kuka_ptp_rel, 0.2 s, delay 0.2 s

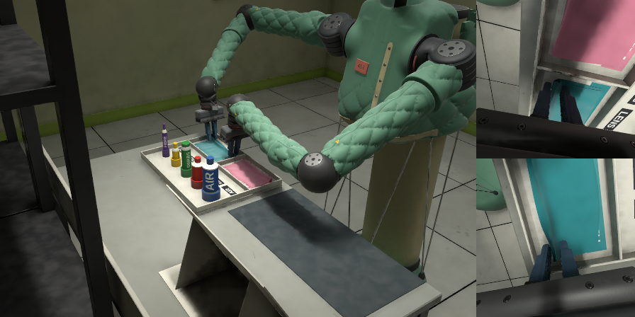R joints 52 89 -78 125 -98 63 -54, 502 -488 35, 0 18 -98, 100 0 0, 16. L joints 64 0 -91 102 63 -85 10, 501 -331 32, 0 -17 -99, 100 -1 0, 16. Torso joints 643. Base. Camera 1402 1038 871, -49 -73 -47, -83 56 1

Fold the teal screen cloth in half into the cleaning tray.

R: PTP_REL {A1 1.73, A2 0.67, A3 2.61, A4 0.76, A5 2.81, A6 3.45, A7 -0.14}
R: GRIP(56.1)
L: PTP_REL {A1 1.76, A2 -0.17, A3 2.27, A4 0.67, A5 2.24, A6 -1.95, A7 0.11}
L: GRIP(56.1)
